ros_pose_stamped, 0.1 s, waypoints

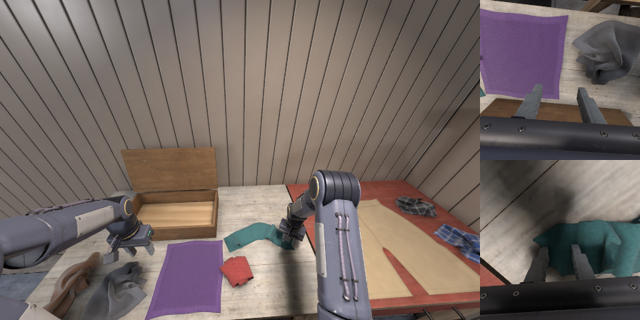R 476 -280 17, -1 0 -100, 55 84 0, 33. L 368 309 221, 0 -1 -100, 0 100 -1, 51. Base. Camera 62 -7 796, 83 -6 -56, -8 -100 0
right_pose: {position: {x: 0.4764, y: -0.2804, z: 0.0170}, orientation: {x: -0.285, y: -0.959, z: 0.001, w: 0.003}}
right_gripper: {position: 0.0334}
left_pose: {position: {x: 0.3682, y: 0.3094, z: 0.2214}, orientation: {x: 0.002, y: 1.000, z: -0.003, w: 0.002}}
left_gripper: {position: 0.0510}
base: {forward: 0.0000, left: 0.0000, turn_left: 0.000}

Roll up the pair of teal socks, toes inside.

right_pose: {position: {x: 0.4764, y: -0.2800, z: 0.0140}, orientation: {x: -0.285, y: -0.959, z: 0.001, w: 0.002}}
left_pose: {position: {x: 0.3680, y: 0.3095, z: 0.2215}, orientation: {x: -0.002, y: 1.000, z: -0.002, w: 0.002}}
base: {forward: 0.0000, left: -0.0001, turn_left: 0.000}
